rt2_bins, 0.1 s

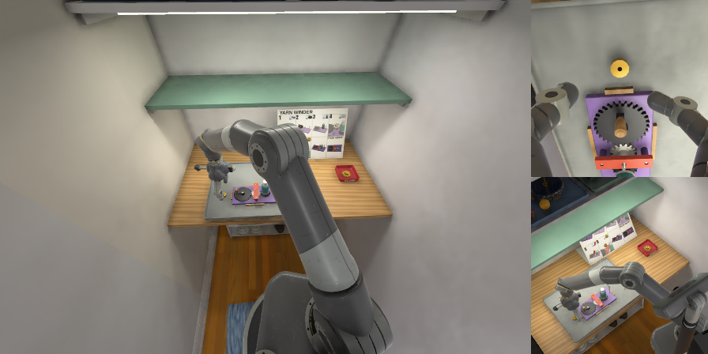R 512 472 87, 0 -1 -100, 99 11 0, 73, tips 0 -57 176, 30 122 160, 0 40 169, -30 121 160. Base. Camera 17 171 786, 65 12 -75, 18 -98 0

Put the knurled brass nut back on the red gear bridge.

0 128 130 123 128 128 128 163 128 129 126 128 128 128 128 125 129 128 128 128 128 128 128
